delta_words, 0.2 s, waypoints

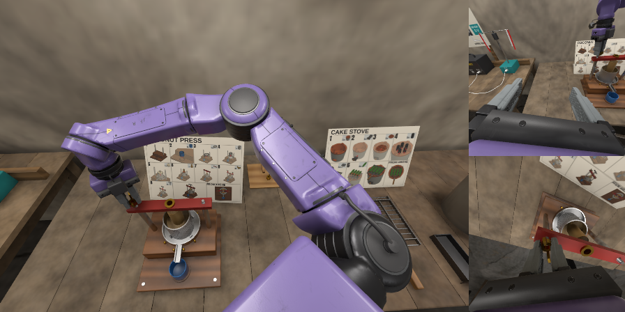R -294 483 271, 7 99 -10, 84 0 55, 19. L -519 379 -111, -19 32 93, 95 29 9, 94. Base. Head -38 47. Camera 776, 0 74 68, 100 0 0

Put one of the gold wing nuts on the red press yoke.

R down 8 close 19 L right 0 B500500500 E501500
